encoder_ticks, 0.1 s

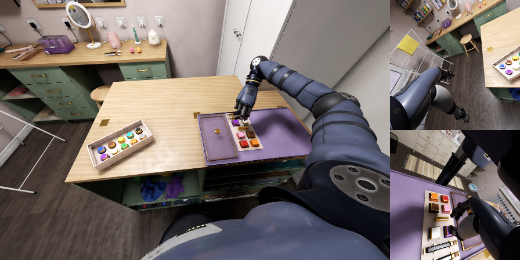R joints 68 62 -68 69 116 -114 -120, 448 -413 79, -7 8 -99, -68 72 11, 19, tips 15 30 124, 23 64 125, 6 64 125, -10 41 66, -21 39 60. L joints 85 95 -47 126 87 -94 44, 381 421 309, 0 0 -100, -97 -26 0, 96, tips 15 12 123, 21 -106 124, 4 -106 125, -13 -107 122, -28 -104 102. Torso joints 687. Camera 120 -28 532, 58 -23 -78, -37 -93 0
2826,2748,1277,2836,3369,751,683,19,15,30,124,23,64,125,6,64,125,-10,41,66,-21,39,60,3017,3135,1516,3481,3033,974,2545,96,15,12,123,21,-106,124,4,-106,125,-13,-107,122,-28,-104,102,687

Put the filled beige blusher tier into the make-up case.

2912,2736,1135,2846,3381,735,581,19,15,30,124,23,64,125,6,63,126,-10,40,65,-21,39,60,3016,3136,1514,3482,3033,976,2545,96,15,12,123,21,-106,124,4,-106,125,-13,-107,122,-28,-104,102,687
